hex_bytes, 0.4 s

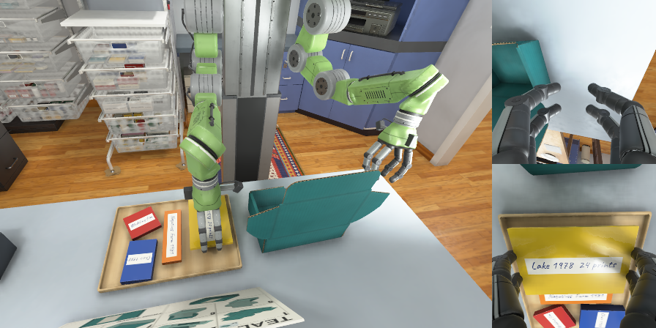R -76 569 413, 0 100 0, 21 0 -98, 126, tips 19 -85 139, 18 85 139, -18 85 139, -18 -86 139. L 412 469 519, -16 95 -28, 97 20 12, 39, tips 18 27 147, 18 -27 146, -18 -28 146, -18 27 147. Base. Camera 1500, 3 65 76, 100 -5 0

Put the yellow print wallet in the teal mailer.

92882B5D0812802469000800800800800800800800800800800800800800800800800800800B04800800800800800800800800800800800800800800800
